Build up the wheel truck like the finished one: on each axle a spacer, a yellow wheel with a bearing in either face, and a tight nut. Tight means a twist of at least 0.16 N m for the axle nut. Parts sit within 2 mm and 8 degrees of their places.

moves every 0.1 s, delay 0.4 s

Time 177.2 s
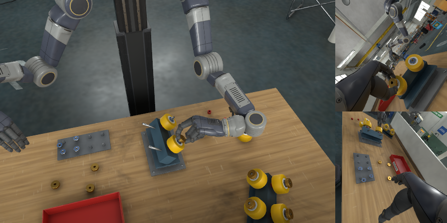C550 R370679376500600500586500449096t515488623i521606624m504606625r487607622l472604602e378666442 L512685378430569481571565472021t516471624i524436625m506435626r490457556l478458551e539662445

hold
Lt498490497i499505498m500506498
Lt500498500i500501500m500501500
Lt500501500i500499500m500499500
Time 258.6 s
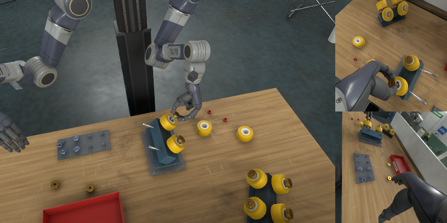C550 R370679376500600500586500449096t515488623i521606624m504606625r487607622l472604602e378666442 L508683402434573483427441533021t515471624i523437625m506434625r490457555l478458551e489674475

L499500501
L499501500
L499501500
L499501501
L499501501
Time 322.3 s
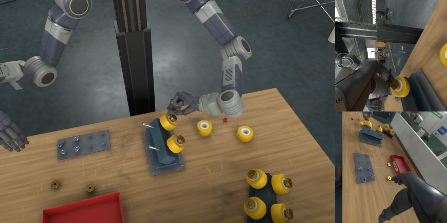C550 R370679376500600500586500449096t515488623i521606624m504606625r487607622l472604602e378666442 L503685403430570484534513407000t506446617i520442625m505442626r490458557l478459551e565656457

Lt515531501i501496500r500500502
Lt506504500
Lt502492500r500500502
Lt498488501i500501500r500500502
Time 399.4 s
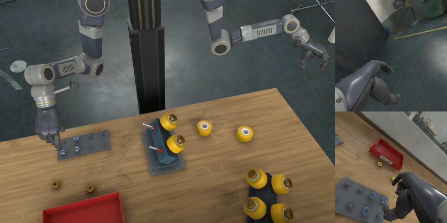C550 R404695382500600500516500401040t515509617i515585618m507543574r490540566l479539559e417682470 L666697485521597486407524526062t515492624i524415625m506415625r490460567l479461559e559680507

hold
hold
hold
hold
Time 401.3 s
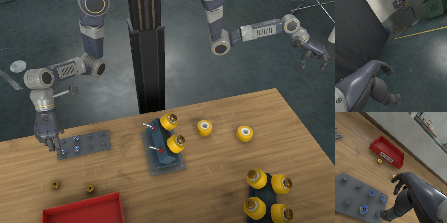C550 R402697382500600499517499401082t515493623i521602624m504579622r490540566l479539559e418682471 L666697485521597486407524526062t515492624i524415625m506415625r490460567l479461559e559680507

Rt499503501i500499501m500499500
R499502501t500508502i500493501m500495500
R498505501t500508501i500492501m500494500
R497508501t500512500i500489500m500488500
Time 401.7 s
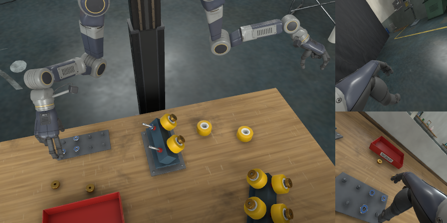C550 R402697382500600499517499401096t515487623i524606624m506606625r490540566l479539559e418682471 L666697485521597486407524526062t515492624i524415625m506415625r490460567l479461559e559680507

R497510500t500511500m500488500
R496511500t500512500m500488500
R495511501t500513500i500494499m500488500
R496511501t500512500i500489500m500488500
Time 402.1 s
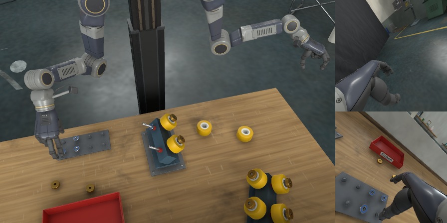C550 R402699382500600499517499401087t515495625i523595627m506601625r490540566l479539559e420682471 L666697485521597486407524526062t515492624i524415625m506415625r490460567l479461559e559680507

R498510501t500511500i500488500m500488500
R499508501t500508500i500489500m500493500
R500506501t500502500i500495500m500495500
R500505501t500502500i500495500m500496500
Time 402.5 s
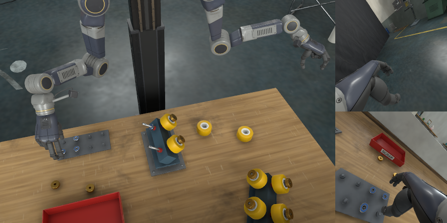C550 R400704382500600499516499401061t515510624i523588626m506585625r490540566l479539559e421683472 L666697485521597486407524526062t515492624i524415625m506415625r490460567l479461559e559680507

R499506501i500499500m500498500
R499506501t500506499i500496499m500497499r500501498l500500498
R500505501t500501500i500498500m500499500r499500500l500499500
R500503501t500505499i500496499m500497499r500500499l500500499
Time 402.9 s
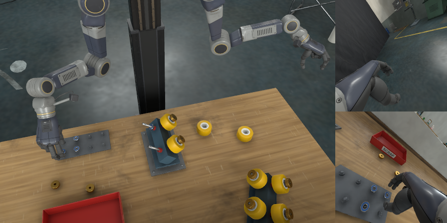C550 R400708382500600499517499401042t515519624i523576626m506575625r490540566l479539559e423683473 L666697485521597486407524526062t515492624i524415625m506415625r490460567l479461559e559680507

Rt500498500i500500501m500501500r500500501l500500501
hold
Rm500502501r500500501
hold
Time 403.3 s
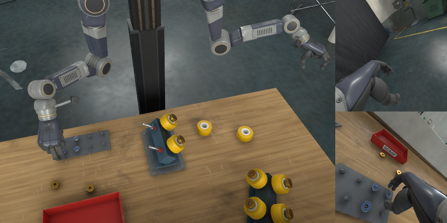C550 R400710382500600499517499401036t515522624i523573625m506572625r490540565l479539559e424683473 L666697485521597486407524526062t515492624i524415625m506415625r490460567l479461559e559680507

Ri500500499
hold
hold
hold
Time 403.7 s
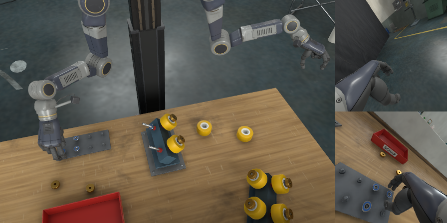C550 R400710382500600499517499401038t515520624i523573625m506574625r490540566l479539559e424683473 L666697485521597486407524526062t515492624i524415625m506415625r490460567l479461559e559680507

R499500500
R499501500
R499502500
hold
R499501501
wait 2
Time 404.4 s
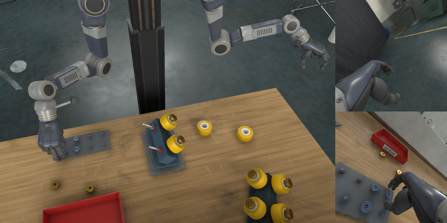C550 R400711382500600499517499401038t515520624i523573625m506574625r490540566l479539559e424683473 L666697485521597486407524526062t515492624i524415625m506415625r490460567l479461559e559680507

R499500500
hold
hold
Rt500503500i500497500m500496500
Rt500504500i500496500m500495500
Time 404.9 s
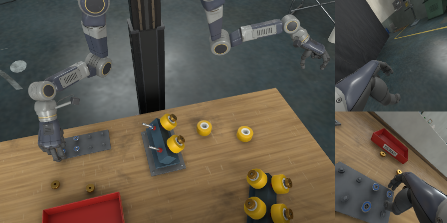C550 R400711382500600499517499401038t515520624i523573625m506574625r490540566l479539559e424683473 L666697485521597486407524526062t515492624i524415625m506415625r490460567l479461559e559680507

Rm500495500
Rt500504501i500496501m500495500
Ri500496501m500495500
Rt500504500i500496500m500495500
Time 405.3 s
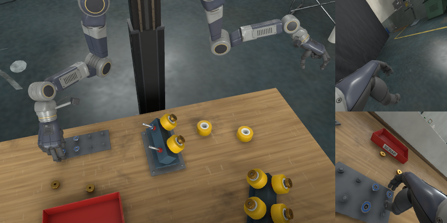C550 R400711381500600499517499401035t515522624i523572625m506572625r490540566l479539559e424683473 L666697485521597486407524526062t515492624i524415625m506415625r490460567l479461559e559680507

Rt500506500i500493500m500495500
Rt500506500i500493500m500495500
Rt500505500i500494500m500495500
Rt500501499i500497499m500499499
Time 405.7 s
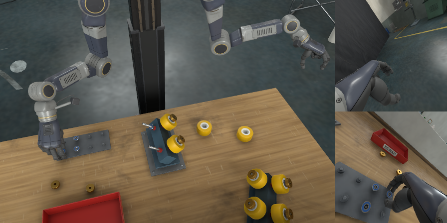C550 R400711381500600499517499401024t515526625i523566626m506565625r490540566l479539559e424683473 L666697485521597486407524526062t515492624i524415625m506415625r490460567l479461559e559680507

Rt500506498i500497499m500498499
Rt501511497i499496498m500496498r500500497l500500498
Rt501514496i499494498m500495498l501500497
Rr500500497
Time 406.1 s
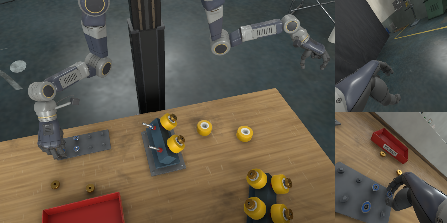C550 R400711381500600499517499401016t515529625i524561626m506561626r490540566l479539559e424683473 L666697485521597486407524526062t515492624i524415625m506415625r490460567l479461559e559680507

Rm500494498r500500497l501501497
Rr500500497
Rt501511497l500500498
Rr500500497l500500498
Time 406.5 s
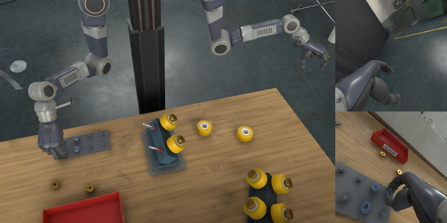C550 R400711381500600499517499401014t515531624i524561625m506561625r490540563l479539557e424683473 L666697485521597486407524526062t515492624i524415625m506415625r490460567l479461559e559680507

hold
R500499501r500501497l500501498
R499497502
R499495502
R499493501m499494497r500501499l500501499e494500501
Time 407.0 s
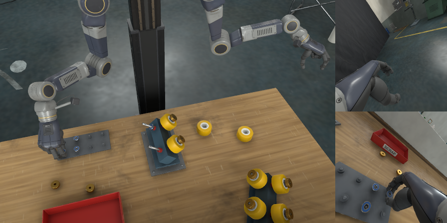C550 R400711381500600499517499401014t515531624i524561625m507561626r490540560l479540554e424683473 L666697485521597486407524526062t515492624i524415625m506415625r490460567l479461559e559680507

R499493501
R499493501
R500491500r499501499
R502488499
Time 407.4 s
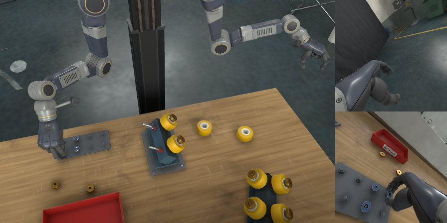C550 R400710382500600499517499401014t515531624i524561625m506561626r490541557l479541552e423683473 L666697485521597486407524526062t515492624i524415625m506415625r490460567l479461559e559680507

R505486499
R510484498501502498500
R514481498502503497500
R518479497503504495500
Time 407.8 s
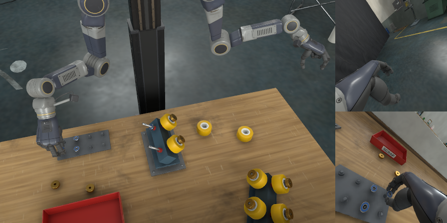C550 R400706381500600499516499401014t515531624i524561625m506560625r490542556l478542551e421683472 L666697485521597486407524526062t515492624i524415625m506415625r490460567l479461559e559680507

R522479496504505493500
R526478494504506492500
R530478492505506491500
R534480492506507489500
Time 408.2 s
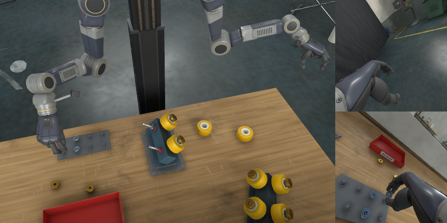C550 R406698380503600501513501401014t515531624i524561625m506560625r490542556l478542551e417682469 L666697485521597486407524526062t515492624i524415625m506415625r490460567l479461559e559680507

R537482493506508488500
R539483492506509488500e491493480
R540485492506509488500
R541488494506509488500
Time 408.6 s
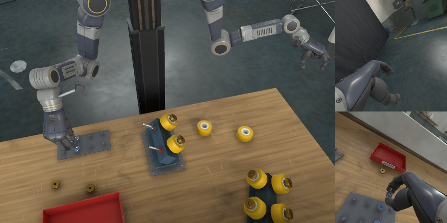C550 R419689377516598508505507400014t515531624i524561625m506560625r490542556l478542551e410679462 L666697485521597486407524526062t515492624i524415625m506415625r490460567l479461559e559680507

R541490495506509488500
R540491494506508489500
R538492494505508489500
R535495495505508489500
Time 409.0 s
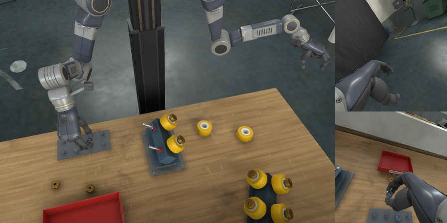C550 R438682374535593514493517402014t515531624i524561625m506560625r490542556l478542551e408677453 L666697485521597486407524526062t515492624i524415625m506415625r490460567l479461559e559680507

R533498496505507490500e506499491
R530501497504506492500
R527502498503506493500
R523504499503505493500
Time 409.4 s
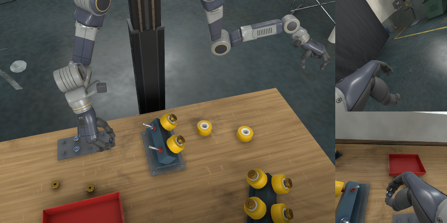C550 R456678371552584516485527405014t515531624i524561625m506560625r490542556l478542551e412675446 L666697485521597486407524526062t515492624i524415625m506415625r490460567l479461559e559680507

R519506501503504495500
R515507502501502497500
R513507502
R510507503
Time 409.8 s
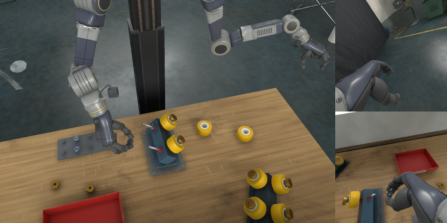C550 R469678370562577516480535408014t515531624i524561625m506560625r490542556l478542551e414675444 L666697485521597486407524526062t515492624i524415625m506415625r490460567l479461559e559680507

R506506503
R505505502
R505504501
hold
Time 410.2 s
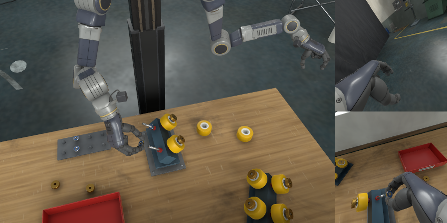C550 R477681370566573516479538410014t515531624i524561625m506560625r490542556l478542551e417676445 L666697485521597486407524526062t515492624i524415625m506415625r490460567l479461559e559680507

hold
R499500501
hold
hold
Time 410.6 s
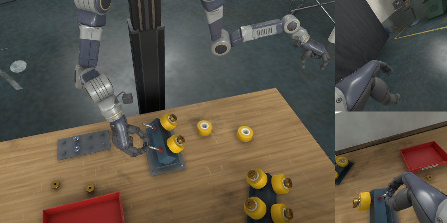C550 R480684370566573516479538410014t515531624i524561625m506560625r490542556l478542551e418677446 L666697485521597486407524526062t515492624i524415625m506415625r490460567l479461559e559680507

Ri498493498r500501499l500500499
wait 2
R499500501501500499500
R499501501501501498500
R499501500500501498500
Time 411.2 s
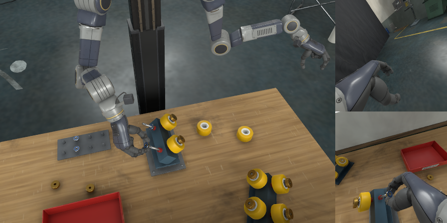C550 R480684370566573516479538410014t515531624i523561626m506560625r490543556l478542551e418677446 L666697485521597486407524526062t515492624i524415625m506415625r490460567l479461559e559680507

R499501500500500498500
R500501500
R501502500
R502502501
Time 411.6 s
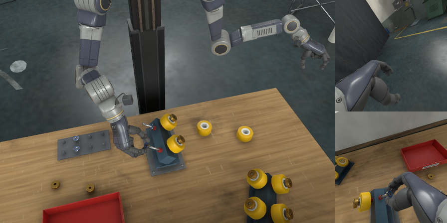C550 R480684370568572516479539410014t515531624i523561626m506560625r490543555l478542551e419678447 L666697485521597486407524526062t515492624i524415625m506415625r490460567l479461559e559680507

hold
R501501501
R502502501
R503503501
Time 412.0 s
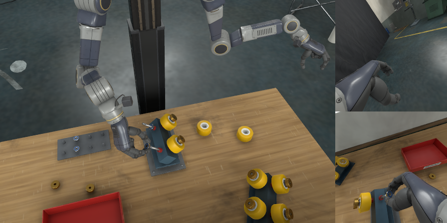C550 R481685370569571516480540410014t515531624i523560626m506560625r490543555l478542551e419678447 L666697485521597486407524526062t515492624i524415625m506415625r490460567l479461559e559680507

R504504502
R503504502
R503504502
hold
